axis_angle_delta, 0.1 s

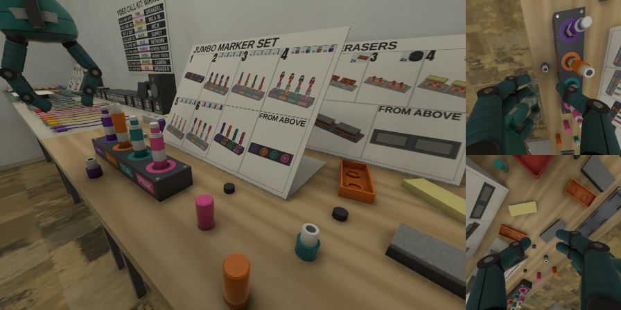R 504 -74 241, 0 -1 -100, -76 -65 0, 39, tips 0 -29 145, 12 28 146, -12 28 146. L 249 501 154, 0 1 -100, 98 -21 0, 40, tips 0 29 146, 12 -28 147, -12 -28 147. Base. Head 40 25. Camera 174 59 203, 70 58 -42, 64 -77 0

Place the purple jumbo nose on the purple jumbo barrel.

right position: 0.0 0.0 0.1; rotation: 0.30 -0.95 0.04 0.1; gripper: 3.9; thumb: 0.0 0.0 0.0; index: 0.0 0.0 0.0; middle: 0.0 0.0 0.0
left position: -0.9 0.0 -1.8; rotation: 0.00 0.00 1.00 22.1; gripper: 4.1; thumb: 0.0 0.0 0.0; index: 0.0 0.0 0.0; middle: 0.0 0.0 0.0
base: 0.0 0.0 0.0
head: -0.1 0.0
